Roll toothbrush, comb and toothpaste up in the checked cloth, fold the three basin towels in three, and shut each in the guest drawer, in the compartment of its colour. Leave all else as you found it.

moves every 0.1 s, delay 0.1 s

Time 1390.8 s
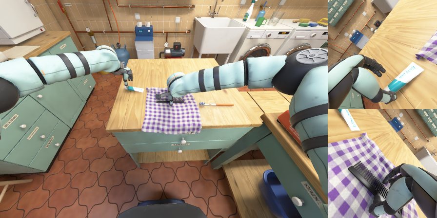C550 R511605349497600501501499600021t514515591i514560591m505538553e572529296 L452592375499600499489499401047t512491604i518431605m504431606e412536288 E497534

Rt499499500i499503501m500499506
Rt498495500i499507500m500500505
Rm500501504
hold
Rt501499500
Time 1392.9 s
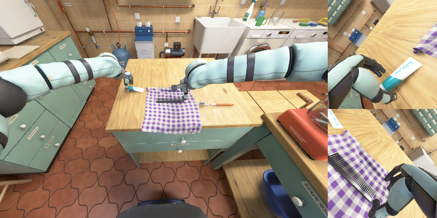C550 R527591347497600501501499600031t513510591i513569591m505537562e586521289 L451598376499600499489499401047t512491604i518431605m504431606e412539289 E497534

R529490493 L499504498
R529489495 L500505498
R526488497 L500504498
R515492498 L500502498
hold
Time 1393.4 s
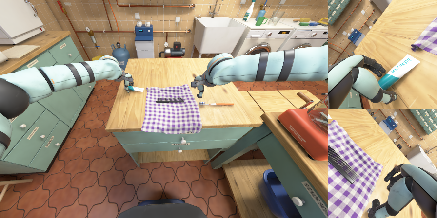C550 R542586344497600501501499600031t513510591i513569591m505537562e599518280 L451601375499600499489499401047t512491604i518431605m504431606e412541289 E497534

R500499499
hold
hold
Rt500499503i500502505m500499504
Rt502493509i501508511m499503518
Rt501487512i502515512m498522536
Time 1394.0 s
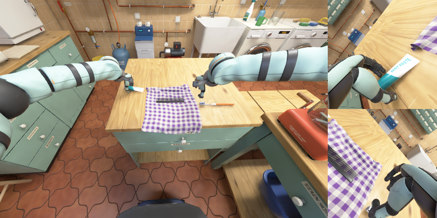C550 R543586344497600501501499600031t513510591i513570592m505537563e600518280 L451601375499600499489499401047t512491604i518431605m504431606e412541289 E497534

Rt499482509i504516508m498544538
Rt500487504i505510503m499545525
Rt500492501m500531510
Rt500497500i502501500m500518501
Rt499498500
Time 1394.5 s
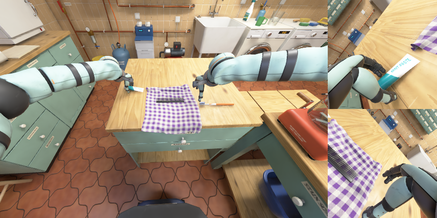C550 R543586344497600501501499600080t514491603i517588604m503580606e600518280 L451601375499600499489499401047t512491604i518431605m504431606e412541289 E497534

hold
hold
hold
R513500497t500503501i500494502m500498500 Lt500497500i500503500m500502500
R527501495t500508501i500491501m500493499 Lt501496500
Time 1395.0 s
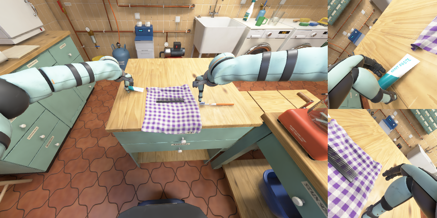C550 R543586344497600501501499600080t513489603i518589604m503589606e600518280 L451601375499600499489499401047t512491604i518431605m504431606e412541289 E497534

R532502495t500511501m500489500 Lt500498500i500502500m500503500
R531503495t500512501i500493500m500489500 Lt500495500i500505500m500506500
R531502495t500512500i500491500m500488500e515502486 Li500505500
R531502495t500502500i500497500m500499500 Lt500496500i500505500m500506500
R531502496t500506500i500494500m500499500 Lt500496500i500505500m500506500
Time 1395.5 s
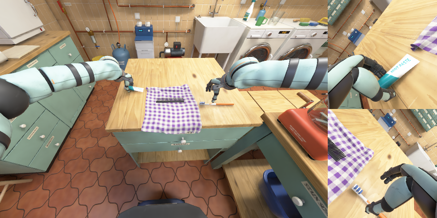C550 R561588341497600501501499600058t513504605i518575605m503575605e610520271 L451601375499600499489499401035t513485605i518437605m504437606e412541289 E497534

R530502496t500502500m500496500 Lt500494500i500508500m500506500
R519505497t500509500i500491500m500489500 Lt500489500i500505500m500506500
R507508497t500510500i500489500m500488500 Lt500496500i500506500m500506500
R503508498t500501500i500498500m500500499 Lt500501500i500501500m500506500
R502507498t500506499i500496499m500499499 Lt500498499i500503499m500501499
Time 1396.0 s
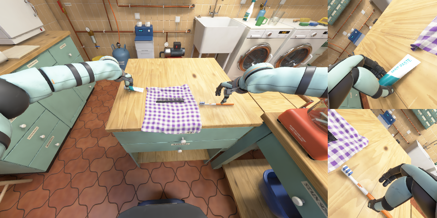C550 R571592340497600501501499600040t513513605i518565605m503566605e616523265 L451601375499600499489499401022t512479605i518443606m504445606e412541289 E497534

R501504498t500502500i500497500m500496500 Lt501492498i500504499m500501499
Rm500495500 Lt501486497i500506498
Rt500503500m500496500 Lt501486497i499507498m500503499
Rt500504500i500498500m501500500 Lt501488497
Rt500508499i500496500m500499500 Lm500504498
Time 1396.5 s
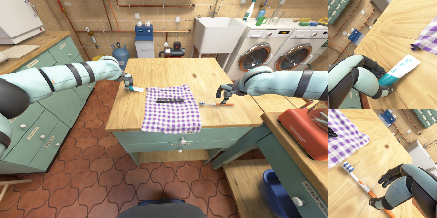C550 R572594340497600501501499600034t513516605i518562605m503563605e617524264 L451601375499600499489499401020t513478604i518444605m504445606e412541289 E497534

Rt500501500i500499500
Ri500501500 Li500508498
R499498499i500502500
Rt500498500
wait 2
R500502499500501500500i500499500m500499500
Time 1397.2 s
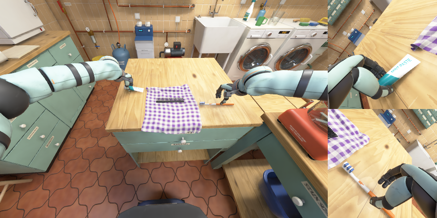C550 R572594340497600501501499600032t513517604i518562605m503562605e617523265 L451601375499600499489499401020t513477604i518444605m504445605e412541289 E497534

R502506499500502500500t500501500
R503508499500503500500t500504500i500497500
R502507499t500501500i500499500m500499500
R500505499500501500500
R499504499i500501500
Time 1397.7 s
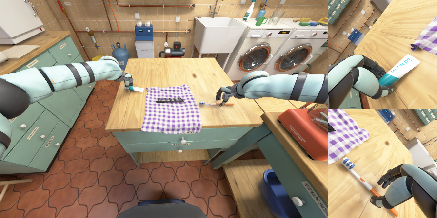C550 R573598340497600501504500600028t513519604i518560605m503561605e616525265 L451601375499600499489499401020t513477604i518444605m504445605e412541289 E497534

R498504499
R498504499
R499503498
R500503498
hold
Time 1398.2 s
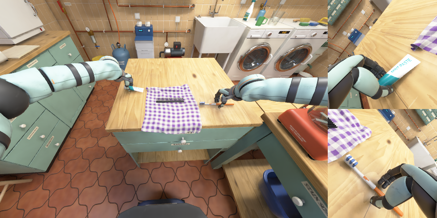C550 R572601340497600500504500600030t513518604i518561605m503561605e616526267 L451601375499600499489499401020t513477604i518444605m504445605e412541289 E497534

R499499499
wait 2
Rt500503500i500497500m500498500
Rt500505500i500495500m500496500
Ri500495500m500496500
Rt500504500i500495500m500496500
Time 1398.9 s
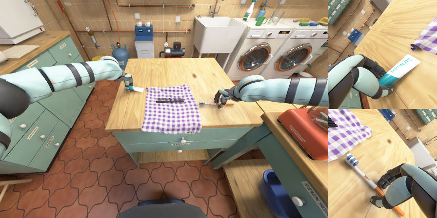C550 R572602340497600500505500600026t513520604i518558605m503559605e616527267 L451601375499600499489499401020t513477604i518444605m504445605e412541289 E497534

Rt500504500i500495500m500496500
Rt500504500i500495500m500496500
Rt500504500i500494500m500496500
Rt500504500i500494500m500496500
Rt500504500i500494500m500496500
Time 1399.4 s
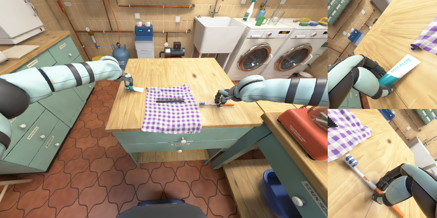C550 R572602340497600500505500600013t513526604i518551606m503553605e616527267 L451601375499600499489499401020t513477604i518444605m504445605e412541289 E497534

Rt500502500i500497500m500496500 Lt500489497m500503499
Rt500499500i500499499m500496500
Ri500500499m500495500
Rm500495500
Rt500506499i500496499m500500499
